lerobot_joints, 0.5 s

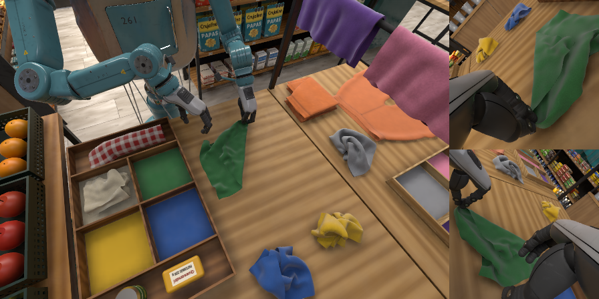R joints 63 16 -66 102 37 -76 33, 491 35 883, 0 0 -100, 76 64 0, 50, tips 15 14 124, 21 79 125, 4 79 125. L joints 10 22 -13 118 10 -78 21, 466 237 783, 0 0 -100, -100 1 0, 0, tips 12 -40 124, 21 -48 125, 5 -49 124. Torso joints 275. Base. Camera 889 -71 1379, -47 26 -85, 42 91 4
{"right_j1.pos": 63.0, "right_j2.pos": 15.8, "right_j3.pos": -66.1, "right_j4.pos": 102.3, "right_j5.pos": 37.3, "right_j6.pos": -76.1, "right_j7.pos": 33.2, "right_grip.pos": 52, "right_thumb_x.pos": 15.2, "right_thumb_y.pos": 14.1, "right_thumb_z.pos": 124.4, "right_index_x.pos": 21.2, "right_index_y.pos": 79.2, "right_index_z.pos": 125.4, "right_middle_x.pos": 4.1, "right_middle_y.pos": 79.4, "right_middle_z.pos": 125.4, "left_j1.pos": 10.5, "left_j2.pos": 21.8, "left_j3.pos": -13.0, "left_j4.pos": 118.4, "left_j5.pos": 9.8, "left_j6.pos": -78.5, "left_j7.pos": 21.3, "left_grip.pos": 0, "left_thumb_x.pos": 12.1, "left_thumb_y.pos": -39.5, "left_thumb_z.pos": 124.2, "left_index_x.pos": 21.4, "left_index_y.pos": -48.4, "left_index_z.pos": 125.0, "left_middle_x.pos": 4.8, "left_middle_y.pos": -49.3, "left_middle_z.pos": 124.5, "t1.pos": 275.0, "forward.pos": 0.0, "left.pos": 0.0, "turn_left.pos": 0.0}

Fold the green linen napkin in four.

{"right_j1.pos": 62.5, "right_j2.pos": 15.6, "right_j3.pos": -66.3, "right_j4.pos": 103.5, "right_j5.pos": 36.6, "right_j6.pos": -77.5, "right_j7.pos": 34.9, "right_grip.pos": 51, "right_thumb_x.pos": 15.2, "right_thumb_y.pos": 15.7, "right_thumb_z.pos": 124.4, "right_index_x.pos": 21.2, "right_index_y.pos": 77.7, "right_index_z.pos": 125.4, "right_middle_x.pos": 4.1, "right_middle_y.pos": 77.8, "right_middle_z.pos": 125.4, "left_j1.pos": 10.5, "left_j2.pos": 21.8, "left_j3.pos": -13.0, "left_j4.pos": 118.4, "left_j5.pos": 9.8, "left_j6.pos": -78.5, "left_j7.pos": 21.3, "left_grip.pos": 0, "left_thumb_x.pos": 18.6, "left_thumb_y.pos": -66.1, "left_thumb_z.pos": 112.7, "left_index_x.pos": 18.8, "left_index_y.pos": -30.9, "left_index_z.pos": 116.8, "left_middle_x.pos": 5.0, "left_middle_y.pos": -42.4, "left_middle_z.pos": 120.8, "t1.pos": 275.0, "forward.pos": 0.0, "left.pos": 0.0, "turn_left.pos": 0.0}
